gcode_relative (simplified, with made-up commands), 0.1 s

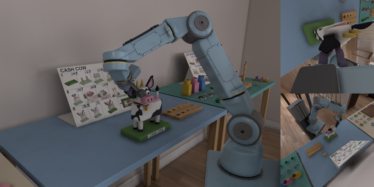R 504 37 212, -1 -70 -71, -33 -67 67, 18. Base. Camera 191 893 461, 29 -92 -27, -95 -31 2

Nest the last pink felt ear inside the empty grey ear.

G91 G1 X0.1 Y1.4 Z0.0
